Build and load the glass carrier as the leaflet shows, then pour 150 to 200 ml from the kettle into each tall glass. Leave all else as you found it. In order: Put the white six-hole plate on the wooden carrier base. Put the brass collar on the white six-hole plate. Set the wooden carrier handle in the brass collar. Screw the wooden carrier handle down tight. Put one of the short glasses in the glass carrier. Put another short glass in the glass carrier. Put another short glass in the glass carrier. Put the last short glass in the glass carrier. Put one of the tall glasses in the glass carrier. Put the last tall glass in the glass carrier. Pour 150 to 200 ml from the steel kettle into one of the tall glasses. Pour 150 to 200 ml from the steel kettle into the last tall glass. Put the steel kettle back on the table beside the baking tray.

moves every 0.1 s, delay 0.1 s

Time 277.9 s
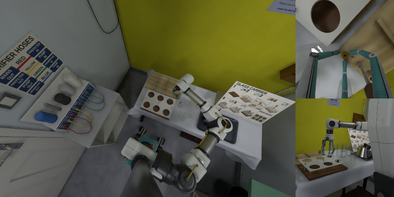C570 R574747349501600499515500599037t500475700i521512700m478512700e612672265

R499503499
R500503499
R499503499
R499499500
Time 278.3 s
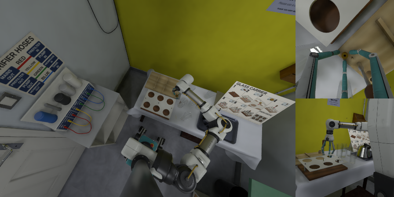C570 R574748349501600500515500599037t500475700i521512699m478512700e612673265

Ri501501500
hold
hold
Rm499501500
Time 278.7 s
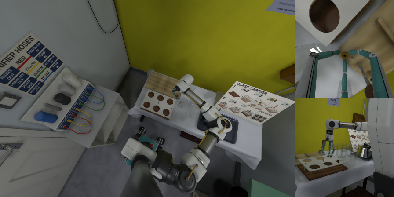C570 R574748349501600500515500599037t500475700i522513699m478512700e611673265

hold
R499499499m500502500
hold
R499500499m500501500
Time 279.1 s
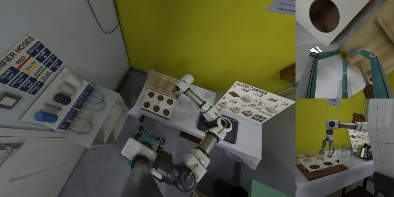C570 R574748349501600500515500599038t500475700i522513699m478513700e611673265

hold
Rm500499500
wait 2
Rt500505500i496498500m503497500
Rm504497500
Rt500506500m504498500
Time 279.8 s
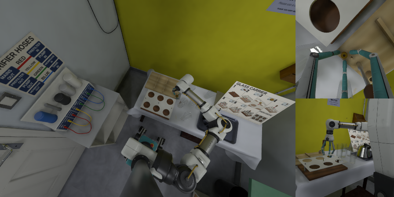C570 R574748349501600500515500599034t500477700i520512699m480512699e612673265

Rt500506500i496498500m504498500
Rt500506500i496498500m504498500
Rt500506500i496498500m504498500
Rt500506500i496497500m504498500
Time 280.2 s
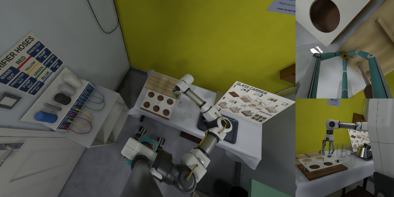C570 R574748349501600499515500599022t500484700i516509699m484509699e612673265

Rt500501500i496497500m500499500
R499499500t500503499i496498499m504497499
R499495500t500507497i491495496m510493496
R499489499i492496497
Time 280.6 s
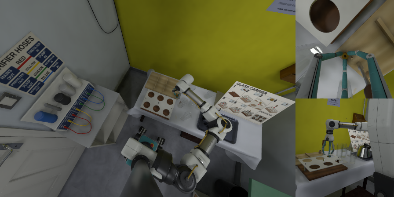C570 R574748349501600499515500599019t500486700i514508700m485509700e612673265

R499481500m510494496
R499471500m509495497
R498459500i492497497
R495449497500498501500
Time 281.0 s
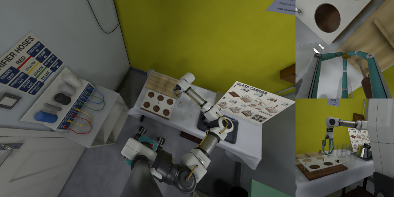C570 R574740349501600500515500599018t500487699i514508699m485509699e612669265

R486446493500493501500
R477452488500488500500e501477501
R466468483500482500500e499483503
R458482480500478500500
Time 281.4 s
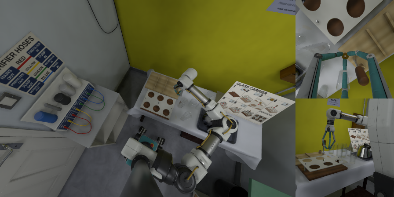C570 R570726347500600500507500600018t500487699i514509699m485509700e612664266

R455493477500476500500
R454497476500476500500
R454499476499476500500
R453499476499476500500
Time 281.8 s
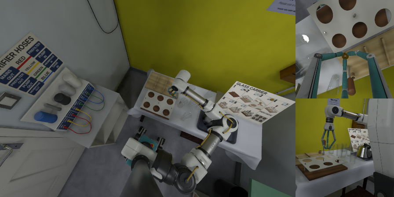C570 R555723340500600501481499598018t500487699i514509699m485509700e611661267

R453499476499475500500
R453498476500475500500
R454498477500475500500
R454498478500476500500
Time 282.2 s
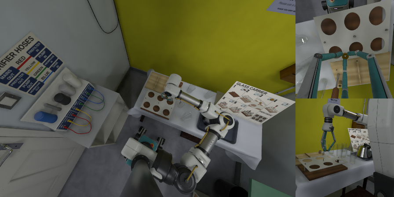C570 R541723333500600500455500589018t500487699i514509699m485509700e608662271

R456498479500477501500i491498497m510495496e486498513
R462501482500481501500
R473506487500487501500
R484512493499493500500
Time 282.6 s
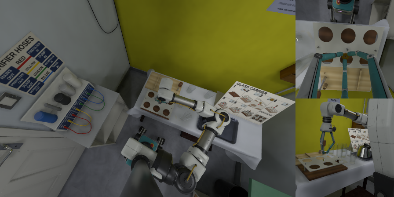C570 R528723327500600501435499576018t500487699i513509699m485509699e604661275

R493514497
R497513499
R499510500500499500500
R499507500t500504499i492496498
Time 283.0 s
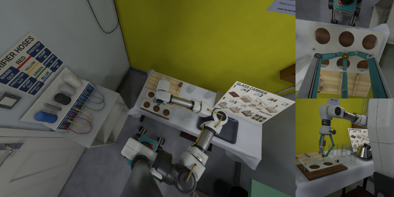C570 R525727325500600500431500573018t500487699i513510699m485509699e602664276

hold
hold
hold
hold
hold
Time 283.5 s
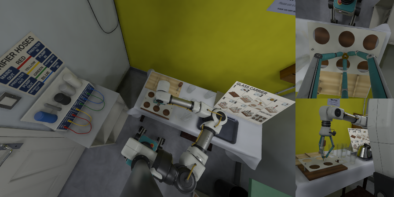C570 R525729325500600500431500572018t500487699i513509699m485509699e602665276

R499500499
R500501499
R501502499
R500503499
R499504500
R499505500
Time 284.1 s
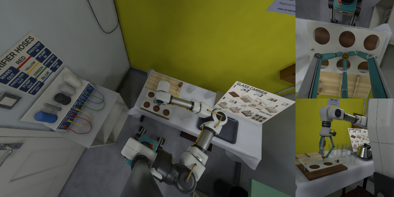C570 R526730325500600500431500572018t500487699i513509699m485509699e603665276

R499506500
R499506499
R499506499
R499506499
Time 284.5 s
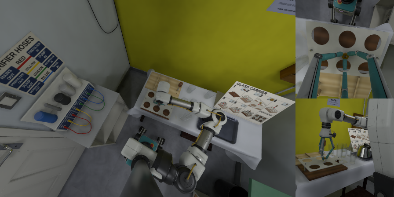C570 R526732325500600500431500572018t500487699i513509699m485509699e603667276

R499506500
R499506500
R499505500
R499504499
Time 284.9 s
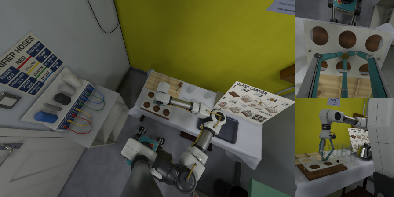C570 R526734325500600500431500572018t500487699i513509699m485509699e603668275

R499504499
R499505499
R499499500
hold
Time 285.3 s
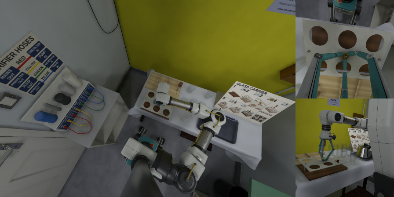C570 R526735326500600500431500572018t500487699i513509699m485509699e603669276

hold
R499499499
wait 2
Rt500504499i492498497m509496497
R499498499t500502500i496499499m504498499
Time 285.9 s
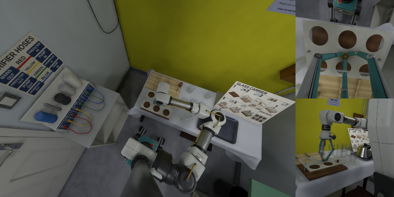C570 R526735325500600500431500572018t500487699i513509699m485509699e603668275

Rt500499500i501500500m499500500
R500495499i501500500m499500500
R499487499t500498500i502501500m499501500
R499476499t500497500i502501500m499501500
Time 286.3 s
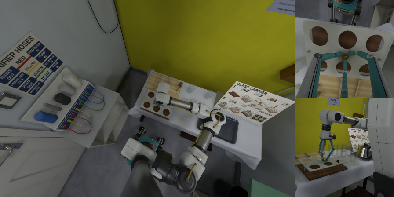C570 R526735325500600500431500572021t500486699i515509699m484510699e603668275

R498461500t500495500i503502500m497502500
R499449502501499499500t500489500i508504500m492504500
R504440506501496499500t500485500i512506500m488507500e500463502
R511439510500492499500t500487500i511505500m489506500e502451498
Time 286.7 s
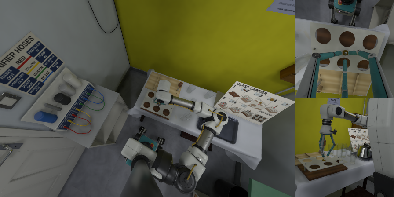C570 R526724325500600500431500572032t500479699i519512699m480512699e603663276

R521446517500487499500m495503500e506454493
R529457524500482500500e506467492
R535473528500478500500t500499500
R539485531500476500500
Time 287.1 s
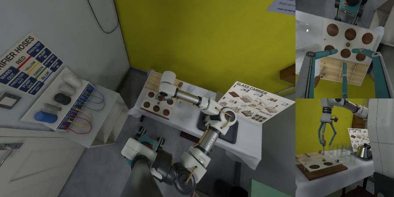C570 R532707330501600501422500563055t500466699i530517699m470518699e604649275

R540493532500476499500
R541496533500476499500
R542499533500475499500
R542500533500475499500
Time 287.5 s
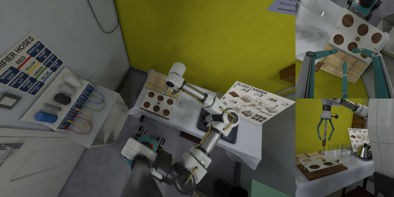C570 R547703342500600500407500537056t500466699i530517699m470518699e606649273

R542500533500475499500
R542499533501475499500
R541498533501475499500e496498503
R541497533501475499500
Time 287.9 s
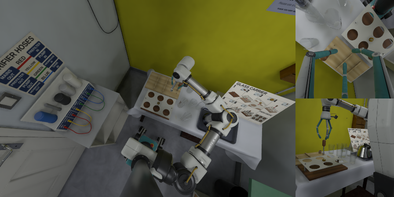C570 R559703351500600500401500514056t500466699i530517699m470518699e605650274

R539497531501476499500
R536499528500478499500
R527503522501483499500
R517506514501489499500
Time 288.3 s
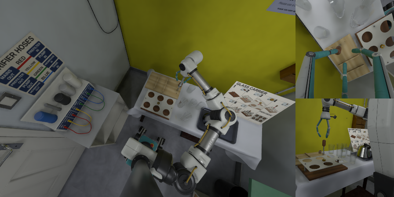C570 R572703361500600500401500487056t500466699i530517699m470518699e602649276

R508507507
R503504503
R501501501500499500500
hold
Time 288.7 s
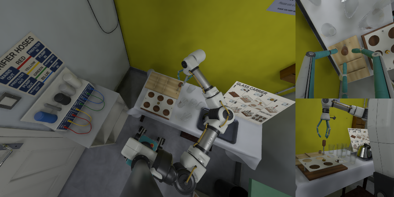C570 R577705365501600501403501477056t500466699i530517699m470518699e601650277

hold
hold
hold
R497506498
R496513497
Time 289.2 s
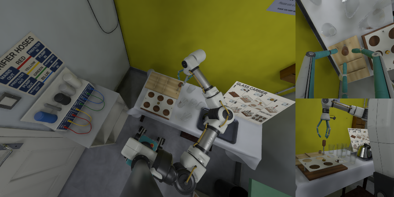C570 R577705365500600501403500477056t500466699i530517699m470518699e601650277

R496523497
R497528498
R498530499
R498528499e502513499
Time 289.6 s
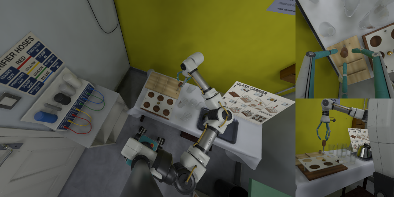C570 R577713364500600500403500477056t500466699i530517699m470518699e602655276

R498520499
R499513499
R499506499
hold
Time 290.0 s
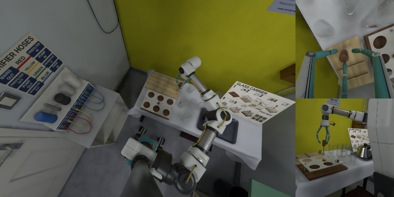C570 R576719364500600500403500477056t500466699i530517699m470518699e603657276

hold
hold
hold
Rt500505500i496498500m504497500
hold
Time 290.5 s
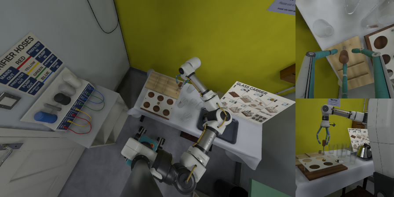C570 R576720364500600501403500477055t500466699i530517699m470517699e603657276

Rt500505500i496498500m504497500
Rt500505500i496498500m504498500
Rt500505500i496498500m504498500
Rt500505500i496498500m504498500
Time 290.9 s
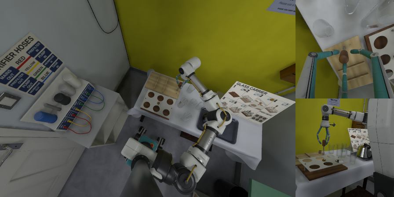C570 R576720364500600501403500477042t500473699i524514699m476514699e603657276

Rt500505500i496498500m504498500
Rt500505500i496498500m504498500
Rt500505500i496498500m504498500
Rt500505500i496498500m504497500
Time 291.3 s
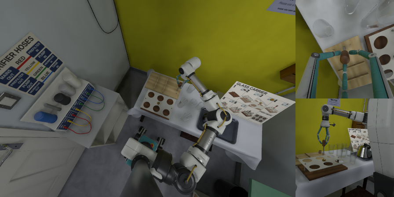C570 R576720364500600501403500477030t500480699i519511699m481511699e603657276

Rt500501500i496497500m504497500
Rt500504498i495497498m505497498
R498494500t500510496i487492495m513493495
R499487500t500517494i480489492m520489492
R499475500i479488492m520488492
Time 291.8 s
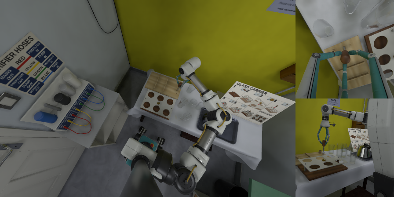C570 R576720364500600500403500477026t500482699i518510699m483510699e603657276

R499464500m520488492
R497453499
R496443498500498500500
R489444493500493500500e495467500
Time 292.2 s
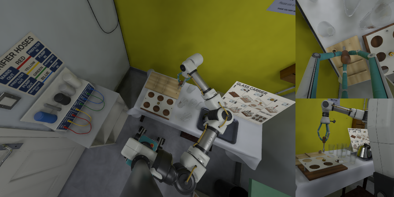C570 R576710364500600501403500477025t500483698i517510699m483510699e602652276

R479456485500486500500e500465494
R471472477500480499500e505475491
R467486473499476500500e507488491
R465494472499475500500e507497493
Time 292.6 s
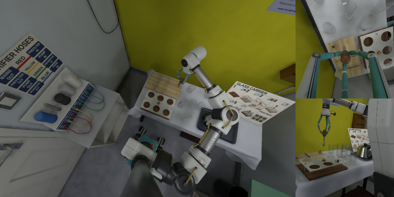C570 R572696361500600501406501465025t500483698i517510699m483510699e602642275

R464497472499474500500
R462498472499474500500
R462498471500474500500e504494495
R463499471500474500500e503488494
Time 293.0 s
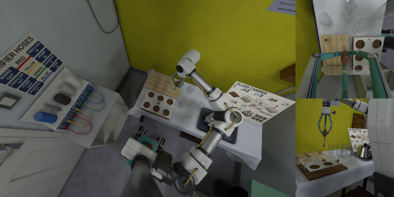C570 R559694351500600501422501437025t500483698i517510699m483510699e604641273

R463499471500475500500e502488495
R463500471499475500500e500493498
R462500471499474500500
R463500472499474500500t500514496m521489492
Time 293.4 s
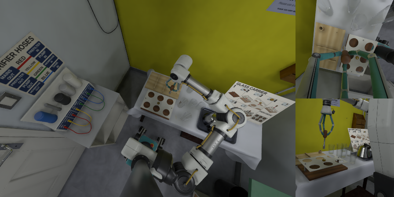C570 R547695342501600501443501418025t500483698i517510699m483510699e604637272

R464499472499474501500
R465500473499474500500
R465499473500474500500
R465499473500475500500
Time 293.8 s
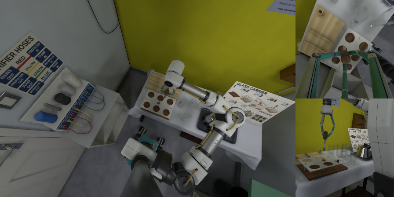C570 R537695334500600500466501406025t500483698i517510699m483510699e603638273

R466499474500477500500
R472502479499481501500e495503505
R481508487e496503504
R490512494499494500500e499505502
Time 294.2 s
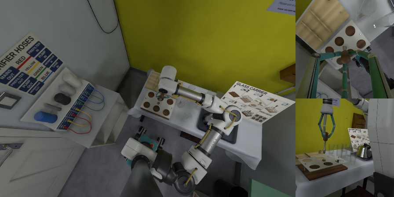C570 R526695326500600501494501400025t500483698i517510699m483510699e601638276

R496514498e503509500
R498512500500499500500
R499510500
R499507500
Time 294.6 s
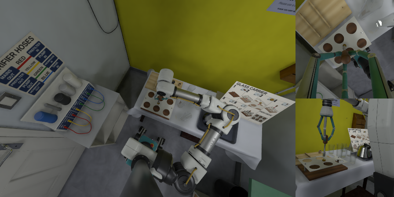C570 R525699325500600500497500400025t500483698i517510699m483510699e601640276

R499504500
hold
hold
hold
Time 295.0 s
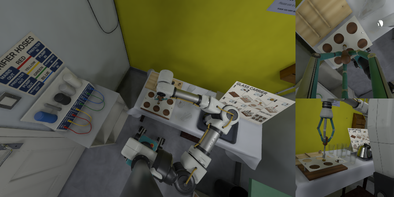C570 R525702325500600500497500400025t500483698i517510699m483510699e601642276

hold
R499499499i479488491
R500500499
R501501499
R500503499
R499504499
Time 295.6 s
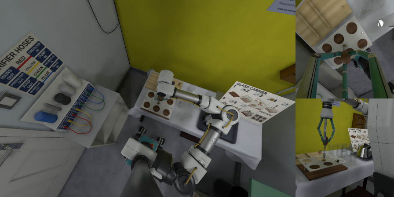C570 R525702325500600500497500400025t500483698i517510699m483510699e601642276

R499505499
R499505500
R499505500
R498505500
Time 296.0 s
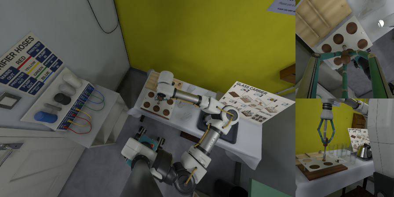C570 R526704325500600500497500400025t500483698i517510699m483510699e602643276

R498506499
R499499499
R499498499
hold
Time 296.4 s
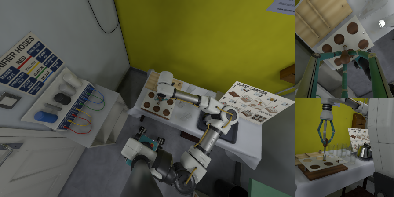C570 R526704326500600500497500400025t500482699i517509698m483509699e602644276

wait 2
R498499499
R498499499500503500500
R498499499500513500500t500514496i480489493m520491493
R498499499500526500500
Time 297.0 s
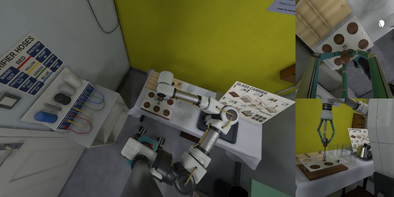C570 R525704325500600500497500400025t500482699i517509699m483509699e602643276

R498499499500544500500
R498499499500559500500i479491493m518490493e501489497
R499499499500568500500
R499498499500572500500
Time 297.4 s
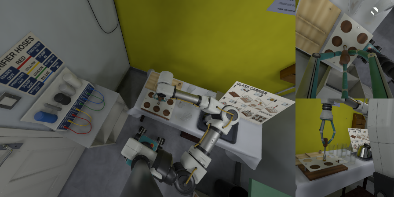C570 R525704325500600500457500410025t500482699i518508699m485510699e601642275

R498498499500573500500
R498498499500573500500e500485496
R498499499500574500500t500514496i480492493m517490493
R498499499501574500500
